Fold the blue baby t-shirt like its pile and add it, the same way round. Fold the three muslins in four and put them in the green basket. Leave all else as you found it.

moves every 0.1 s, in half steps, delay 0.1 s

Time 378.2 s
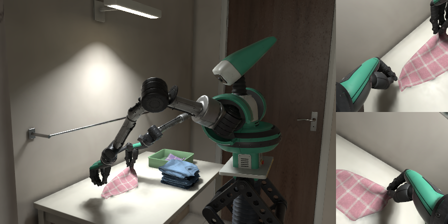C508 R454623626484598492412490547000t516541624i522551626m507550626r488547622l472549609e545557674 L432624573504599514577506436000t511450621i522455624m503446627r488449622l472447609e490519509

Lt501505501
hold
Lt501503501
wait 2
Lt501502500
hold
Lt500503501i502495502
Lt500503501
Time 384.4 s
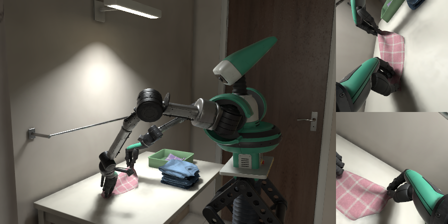C508 R455623626484598492412490547000t516541624i522551626m507550626r488547622l472549609e545557674 L436638578475597508488505401024t514475625i521435626m504438626r487437622l473434610e485530518

Lt501493500i500506500m500506500r500506499l500506500
Lt501493499i500506499m500506499r500506500l500506500
L500512494t501493499i500507499m500506499l500506500
Lt500494499i500507499m500506499r500505500l500506500
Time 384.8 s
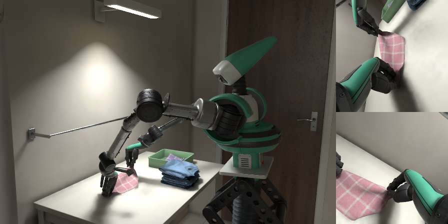C508 R455623626484598492412490547000t516541624i522551626m507550626r488547622l472549609e545557674 L436638579476597509487506401009t515467625i521439626m504446625r487446622l473443610e485530518

Lm500505500r500506500l500506500
Lt500496500i500508499m500505500r500506500l500506499
Lt500496500i500508499m500503500
Lt500496500i500508499
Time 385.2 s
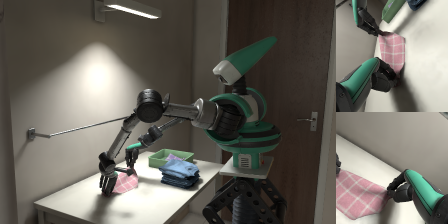C508 R455623626484598492412490547000t516541624i522551626m507550626r488547622l472549609e545557674 L436638579476597509487506401000t515462624i521442626m504452625r487452622l473449610e485530518

Lt500496500i500510498
Lt500495500i500510498
Lt500494500
Lt500493499i499506498
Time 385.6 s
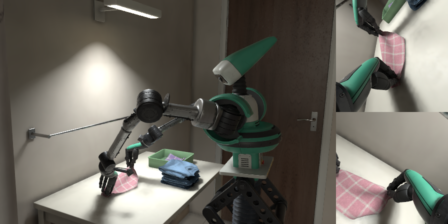C508 R454623626484598492412490547000t516541624i522551626m507550626r488547622l472549609e545557674 L435638578476597509488507401000t515460625i522446627m504453626r487454622l473451609e485530517

Lt501488495i498510496m501503498
Lt503474488i498518493m501507496
Lt506463478i497526488m501511493
Lt506463478i496527488
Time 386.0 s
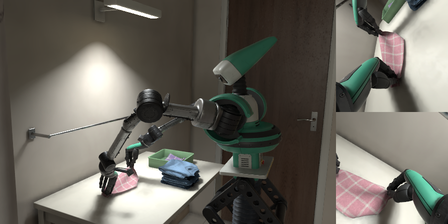C508 R455623626484598492412490547000t516541624i522551626m507550626r488547622l472549609e545557674 L435638578475596509488506401000t515456624i523446627m504453625r487454622l473451609e485530517

Li494521490m501511494
Lt505470481i496521489
Lt506469481i496521489
hold
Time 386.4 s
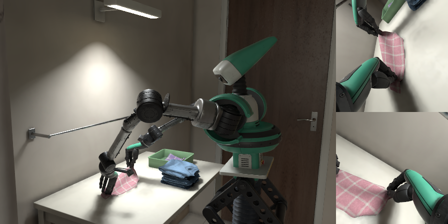C508 R455623626484598492412490547000t516541624i522551626m507550626r488547622l472549609e545557674 L436638578476597509487506401000t514450622i522452625m504453625r487454622l473451609e485530517

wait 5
L498504496
L497496495498498499500
L497486497e504490493
L498476499500498497500e505488488
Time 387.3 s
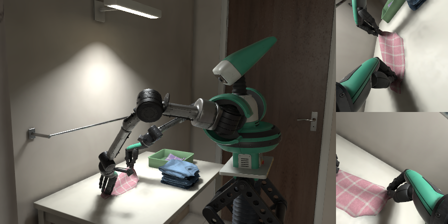C508 R454624626484598492412490547000t516541624i522551626m507550626r488547622l472549609e545557674 L435638578476597508488505401000t514449622i522452625m504453625r487454622l473451609e485530518

L499470502500496497500e508482488
L499468502e505484491
L497470500500496497500e506484490
L496470499
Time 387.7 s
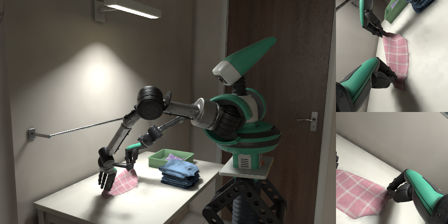C508 R454623626484598492412490547000t516541624i522551626m507550626r488547622l472549609e545557674 L435632578478597508490505401000t514449622i522452625m504453625r487454622l473451609e487526515

L498478499t501507503i499498500m500497500r500496500l500496500
L499482502500498500500t500508502i500497501
L500490503t500506501
L500496500t500504500i500503500
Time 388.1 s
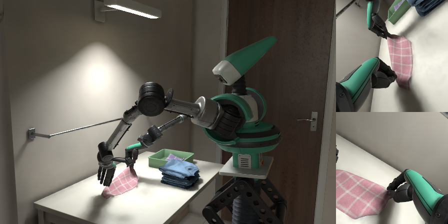C508 R454623626484598492412490547000t516541624i522551626m507550626r488547622l472549609e545557674 L434627578478597507492506400000t514452622i523447626m504451625r487450622l473448609e487523514

Li500503499m499498501r500499500
Lt499503500
Lt499503500i500501500
hold
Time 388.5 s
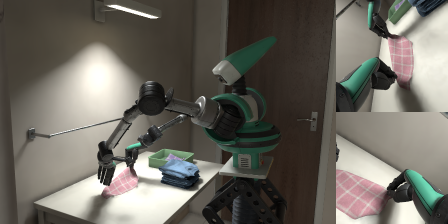C508 R454623626484598492412490547000t516541624i522551626m507550626r488547622l472549609e545557674 L434627578478597507492506400000t514453622i523449626m503451625r487449622l473447609e488523514

Lt499502500
hold
L498496496e501502493
L492488488t499503500e503500487
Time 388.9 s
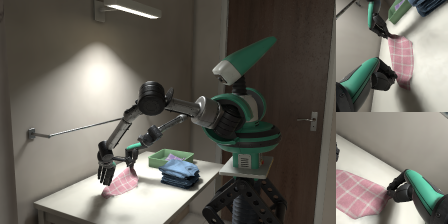C508 R454623626484598492412490547000t516541624i522551626m507550626r488547622l472549609e545557674 L434627578478597507492506400000t514453621i523449626m503452625r487449622l473447609e488523514

L483476474500498503500i501500500
L472464459499498507500
L464454444501498508500
L460444430502496510500m499498501e524480454
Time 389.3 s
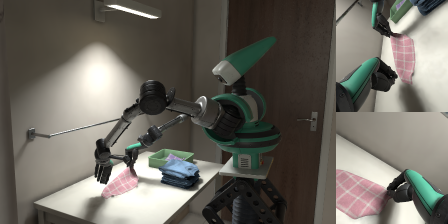C508 R454624626484598492412490547000t516541624i522551626m507550626r488547622l472549609e545557674 L431623573476597507493505400000t514454620i524449626m503451625r487449622l473447609e489521511

L459436416501494511500e530480444
L462430403499494510500t499501501i499500500e535482438
L467430392501494508500e539490434
L475432383501494508500e545494430
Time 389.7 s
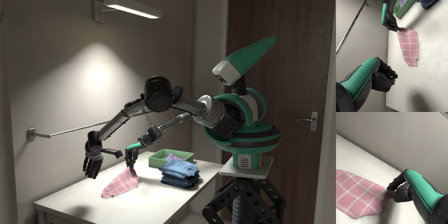C508 R454623626484598492412490547000t516541624i522551626m507550626r488547622l472549609e545557674 L421608553467594507496506400000t513455621i524448626m502449626r487449622l473447609e497517496

L485440378502494507500t499500500i500501500e549504429
L496450377502494504500m501500500e553512430
L510466379502494501500e552524431
L521480388504494498500i499501500m501501500e552534434
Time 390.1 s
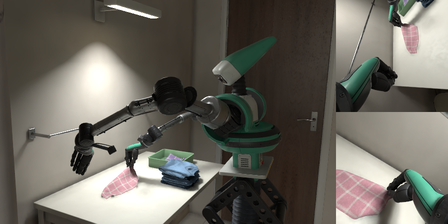C508 R454624626484598492412490547000t516541624i522551626m507550626r488547622l472549609e545557674 L418596528462592508500508400000t513455621i524449626m502449626r487449622l473447609e508520480

L529498400507496495500e548546441
L535518417507500492500m500501499e542562449
L539534441506502490500e534574458
L539544465506506487500e523582470
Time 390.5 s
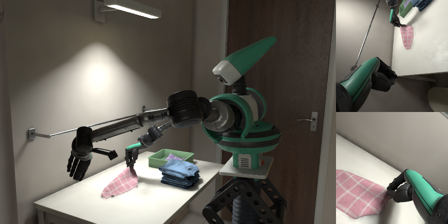C508 R454624626484598492412490547000t516541624i522551626m507550626r488547622l472549609e545557674 L423596510464593511502513401000t513455621i523449626m503449626r487449622l473447609e515528471

L537554488506510484500e512584484
L533558510506514484500t499500501e503586497
L529558533505516486500i499502500e492584506
L522554554503520484500e483580520
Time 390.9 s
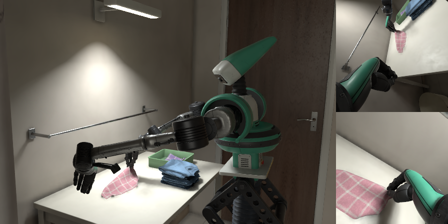C508 R454624626484598492412490547000t516541624i522551626m507550626r488547622l472549609e545558674 L431608508476595519495518402000t512455622i523449626m503449626r487449622l473447609e518550467

L516544570501524487500t499500500e471572530
L511538579499526489500e466564539
L508526582497526492500
L503514582495526493500
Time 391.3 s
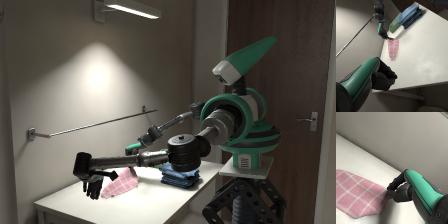C508 R454623626484598492412490547000t516541624i522551626m507550626r488547622l472549609e545557674 L435617522488597522480519404000t512455622i522450626m503449626r487449622l473447609e512563475

L501508581494524495500
L498500575491522498500
L497494567490520499500
L497490558490520499500
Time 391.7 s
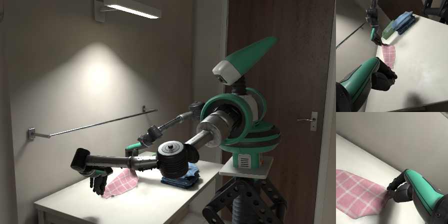C508 R454624626484598492412490547000t516541624i522551626m507550626r488547622l472549609e545557674 L436619537494598519466516407000t512455622i522450626m503449626r487449622l473447609e506568483

L498488548492516501500
L497488540493512502500
L499490528496508502500
L500494518496506502500
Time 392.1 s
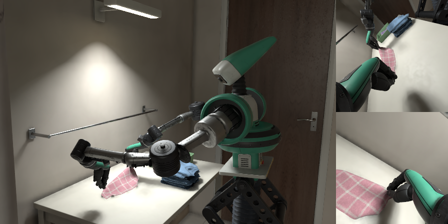C508 R454624626484598492412490547000t516541624i522551626m507550626r488547622l472549609e545557674 L435616548495599513454509412000t512455622i522450626m503449626r487449622l473447609e499570492

hold
Li500501500
L500498500
hold
hold
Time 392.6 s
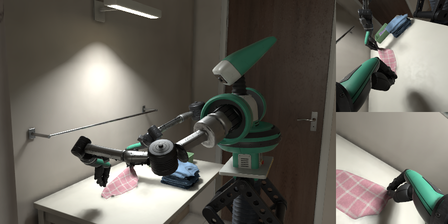C508 R454624626484598492412490547000t516541624i522551626m507550626r488547622l472549609e545557674 L435616549495599511453508412000t512455622i523449626m503449626r487449622l473447609e499570493

L501502508500502500500t499503500i500499500m500499500r500498500l499498501
R500502500 L501506520501504498500t499512501i501492501m499491501r500491500l499492501
R500502497 L502512531500506497500t499521501i501483501m500484500r500484500l499487501
R500504497 L502514537498508499500t500520501i500483501m500485500r501488500l500485500
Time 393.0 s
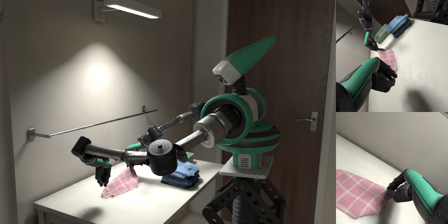C508 R454624626484598492412490547000t516541624i522551626m507550626r488547622l472549609e545557674 L435617552496599512451508413002t511462622i523445626m502443626r487443622l472442610e498570494

R498504499 L504518541498508499500t501512501i499487500m501489500r500490500
R498504499 L504520544498510499500t502505501i498495499m501495500r500494500l501493499
R500504497 L503520545500510500500t502501501
R500504497 L503522545498508499500m501500499
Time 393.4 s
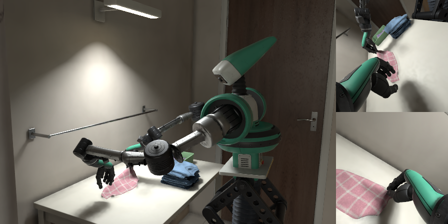C508 R454625625484598492412490547000t516541624i522551626m507550626r488547622l472549609e545558673 L436621562498599511445508417033t513478624i522430626m503430626r487430622l473428609e495573503

R500504497 L504524544500508497500
R498504496 L503524542500508497500t501499500
R498506496 L502526537
R498506496 L502524534500502500500
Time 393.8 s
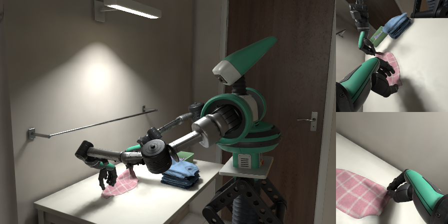C508 R454626624484598492412490547000t516541624i522551626m507550626r488547622l472549609e545559672 L437627570500599511441509420032t514477624i521430626m504430625r487429622l473427609e492575511

R498506496 L502526528500502500500t501500500
R498506496 L502526525498502499500
R500506497 L501526520
R500506497 L501524514
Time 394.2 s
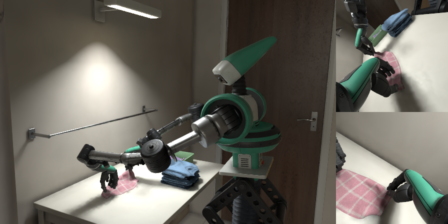C508 R453627623484598492412490547000t516541624i522551626m507550626r488547622l472549609e544559672 L437631575501599510440509420032t515477624i521430626m504430625r487429622l473427609e492576515

R500506497 L502522507
R500504497 L503520503
R500504497 L501518498
R500502497 L500516500
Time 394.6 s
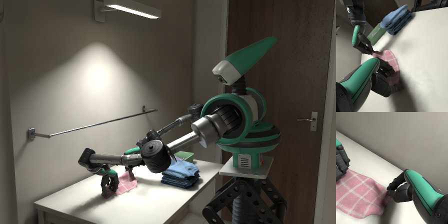C508 R453629623484598492412490547000t516541624i522551626m507550626r488547622l472549609e544560671 L437637577501599510440509420032t515477624i521430626m504430625r487429622l473427609e492577519

R500502497 L500514500
R498502499 L500510500
L501512498t500500501
R498502499
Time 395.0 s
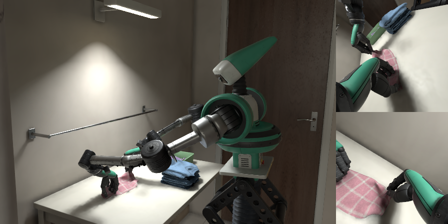C508 R453629623484598492412490547000t516541624i522551626m507550626r488547622l472549609e544561670 L437637577501599510440508420031t515476624i521430626m504430625r487429622l473427609e492577519

Lt500500501
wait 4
R496500502
Lt500501501
hold
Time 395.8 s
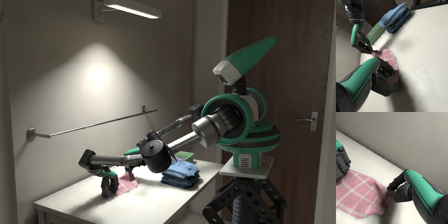C508 R453629623484598492412490547000t516541624i522551626m507550626r488547622l472549609e544561670 L437637577500600510440508420031t515476625i521430626m504430625r487429622l473427609e492577519

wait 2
L502510501498500499500t500496500i500506500m500503500r500504500l500503500
L502508501496500499500t500494500i500507500m500505500r500505500l500505500
L502508501496500499500i500507499m500505500r500505500l500505500
Lt500494499i500507499m500505500r500506500l500505500
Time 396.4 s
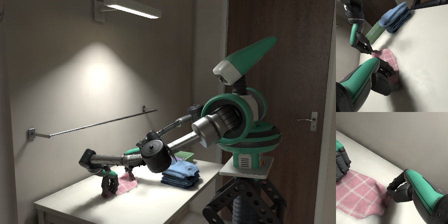C508 R453629622484598492412490547000t516541624i522551626m507550626r488547622l472549609e544561670 L437637577500600508440506420025t515474625i521434626m504433625r487432622l473430609e492577519

Lt500494500i500506500m500505500r500505500l500505500
Lm500505500r500506500l500505500
Lt501495500i500505500m500505500r500506500l500505500
Lt501494500i500506500m500505500r500506500l500505500
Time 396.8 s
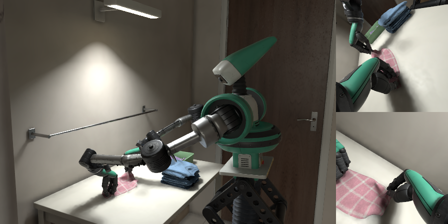C508 R453629622484598492412490547000t516541624i522551626m507550626r488547622l472549609e544561670 L437637577500600507440505420012t514468625i521442626m504440625r487440622l473437609e492577519

Lt501494500i500506500m500505500r500506500l500505500
Lt501494500i500507500m500505500r500506500l500505500
Lt501493500i500507499m500505500r500506500l500505500
Lt501492499m500506499r500506499l500505500
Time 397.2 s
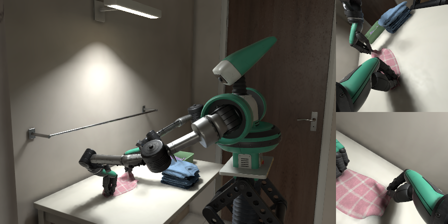C508 R453629623484598492412490547000t516541624i522551626m507550626r488547622l472549609e544561670 L437638577500600507440506420000t514462625i522449626m504446626r487448622l473444609e492577519

Li499504499m500506500l500505500
Lt501497499i499500500m500501500l500505500
Lt502483494i498508497m501503498r500501500
Lt504469486i498516493m501507496
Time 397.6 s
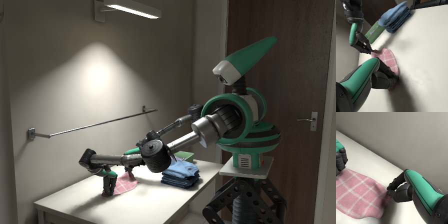C508 R453629623484598492412490547000t516541624i522551626m507550626r488547622l472549609e544561670 L437638577500600507440506420000t514459625i521451625m504451626r487452621l472449609e492577519

Lt507460477i498521489m501510494
hold
Lt508465479
hold
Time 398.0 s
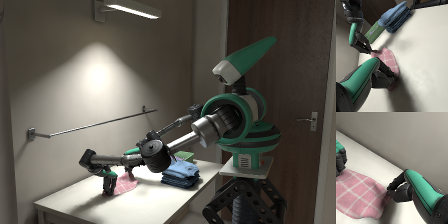C508 R453629623484598492412490547000t516541624i522551626m507550626r488547622l472549609e544561670 L437638577500600507440506420000t513452623i521452625m505449626r487453621l473451609e492577519

Lt507467480
L501502498
L500496500
L498490499500498500500
L498482499
L498476499503498500500
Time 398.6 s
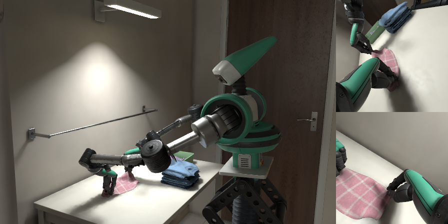C508 R453629623484598492412490547000t516541624i522551626m507550626r488547622l472549609e544561670 L437637577500600507441506420000t513451623i521452625m505448626r487453621l473451609e492577519

L499472502503496500500
L499472502503496500500
L497472500501496498500
L497474500501496498500t504490496i499506497m499506497r500496500l500496500
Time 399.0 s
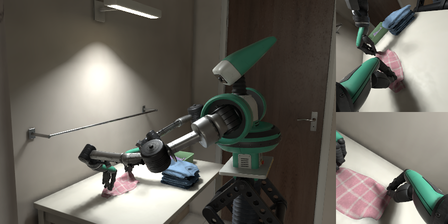C508 R453629623484598492412490547000t516541624i522551626m507550626r488547622l472549609e544561670 L437631577500600509443507418000t513451623i521452625m505448626r487453621l473451609e492576516

L497478500
L499484502t504488495
L500490500
L500496500t503491496i499506498m500504498
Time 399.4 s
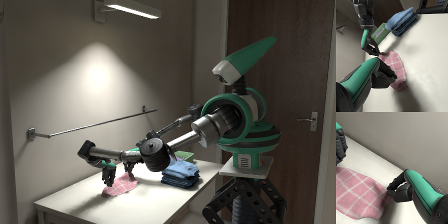C508 R453629623484598492412490547000t516541624i522551626m507550626r488547622l472549609e544561670 L436627577501600509444508418000t513452623i522450625m504448626r487449621l473447609e491575515

Lt502496498i500504499m500503499
Lt501502500i500501500m500501500
Lt501503500i500501500
Lt501503500i500499500
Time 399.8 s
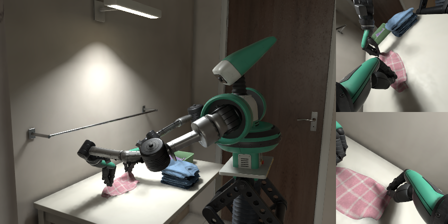C508 R453629623484598492412490547000t516541624i522551626m507550626r488547622l472549609e544561670 L436627577501600509444508418000t513455623i522450626m503448626r487449621l473447609e491575515

Li500499500
Lt501500499i500499500
Lt501498499
hold
Li501497501
L503498500500502500500t501507501i502490503m499493501r500492501l498493501
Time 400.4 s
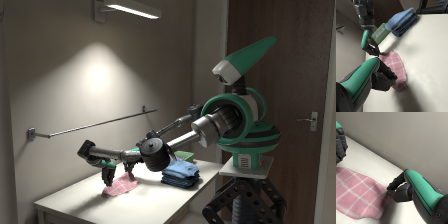C508 R453629623484598492412490547000t516541624i522551626m507550626r488547622l472549609e544561670 L436627577501600509444508418000t512457623i522452625m503449626r487449621l473447609e491575515

L504500501500506500500t501521501i502478503m499483501r500482501l498483501
L504500501500508500500t501528501i502472501m500475500r500479501l499480501
L504500501498510499500i500479500m501481499r501487499l501482499
L504502501497512500500t501511500i498486498m501489499r500490499l501489499
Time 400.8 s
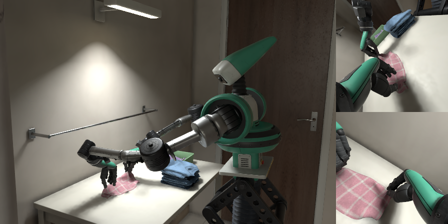C508 R453629623484598492412490547000t516541624i522551626m507550626r488547622l472549609e544561670 L437627577501600509440508421041t513482624i524426628m503426626r488428622l471426610e491574517

L504504501497512500500t501503500i498495498r500493499l501494499
L504504501497510500500
L504506501496510499500
L504508501496510499500i499501499
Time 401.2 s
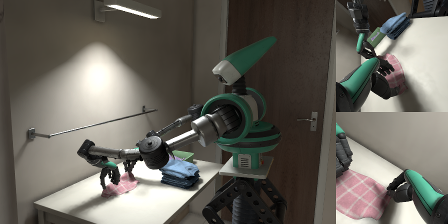C508 R453629623484598492412490547000t516541624i522551626m507550626r488547622l472549609e544561670 L438628577502600507434507425049t514485624i522421626m503422626r487422621l472420609e490574519

L504510501497510500500t501499500m501500499
L506510502498508499500
L504510501498504499500
L504512501497502500500
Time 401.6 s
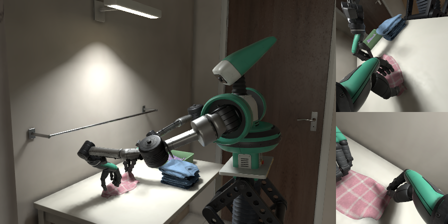C508 R453629623484598492412490547000t516541624i522551626m507550626r488547622l472549609e544561670 L439630578503600505430506429047t515485624i521422625m504422625r487422621l472420609e489573522

L504514501
L504518501
L503522500
L503524500
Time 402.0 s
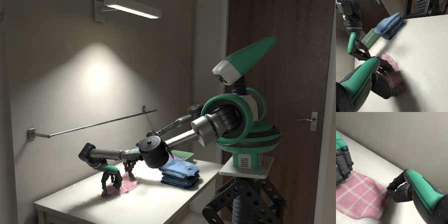C508 R453629623484598492412490547000t516541624i522551626m507550626r488547622l472549609e544561670 L439634578503600504429505430047t515484624i521422625m504422625r487422621l472420609e490574523

L503522500498502499500
L503520500
L502514501
L502508501
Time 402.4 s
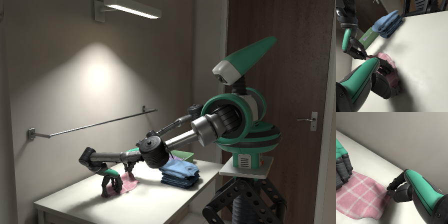C508 R453629623484598492412490547000t516541624i522551626m507550626r488547622l472549609e544561670 L440638578503600503429504430047t515485624i521422625m504422625r487422621l472420609e490575526

Lt500500501
L500508500t500499501
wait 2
Lt499497500i500503500m500503500r500503500l500503500
Lt499491500i500509500m500508500r500509500l500509500
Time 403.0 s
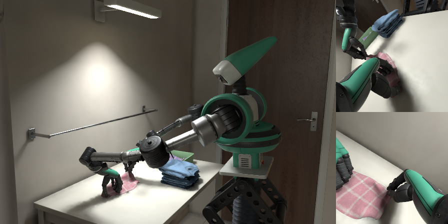C508 R453629623484598492412490547000t516541624i522551626m507550626r488547622l472549609e544561670 L440638578502600503429504430047t516484624i521422625m504422625r487422621l472420609e490575526

Lt499488500i500512500m500511500r500512500l500512500
Lt500488500i500507500m500510500r500507500l500505500
Lt500495500i500505500m500505500r500505500l500504500
Lt501495500m500503500
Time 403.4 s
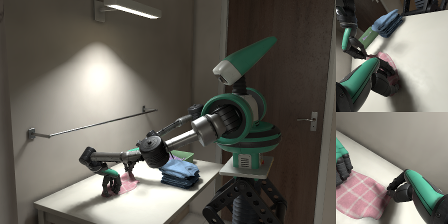C508 R453629622484598492412490547000t516541624i522551626m507550626r488547622l472549609e544561670 L439638578502600503429504430027t514476625i521433625m504434625r488432621l472430609e490575526

Lt501491498i500504499r500506500l500506500
Lt502477493i499511497m500505498r500506500l500506500
Lt503470489i499515495m500508497r500505500l500505500
Lt502483494i500509497m500506498r500503500l500503500
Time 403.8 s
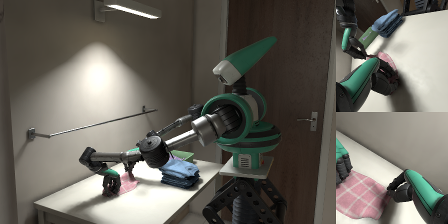C508 R453629623484598492412490547000t516541624i522551626m507550626r488547622l472549609e544561670 L439638578503600503429504430014t515466623i521439624m504436625r487438621l472436609e490575526

Lt501496499i500504499m500503500r500502500l500503500
L501504498t500501501i500502500m500501501r500502500
Lt500504502i500501501r500502500l500502500
Lt500506503i500500501r500503500l500502500
Lt500506503i500499501l500502500
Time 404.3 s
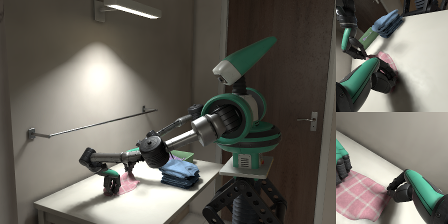C508 R453629623484598492412490547000t516541624i522551626m507550626r488547622l472549609e544561670 L440638578503600503429505430002t516459621i521443624m504441624r487442621l472440609e490575526

Lt500505502m500500501r500502500l500502500
Lt500501501i500501500m500501500r500502500l500502500
Lt501489496i500508498m500505499
Lt503476489i499514494m500509497
Lt504472485i499517492m500509496r500501500l500502500
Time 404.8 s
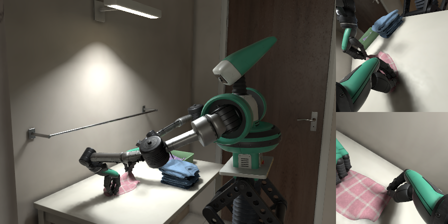C508 R453629623484598492412490547000t516541624i522551626m507550626r488547622l472549609e544561670 L440638578503600503429505430001t515459622i521444624m504442624r487446622l472443609e490575526

Lt504472484i499518492m500509496r500502500
Lt505472485l500502500
Li502519492r500502500l500502500
Lt507472485i503520492m501506498r500502500
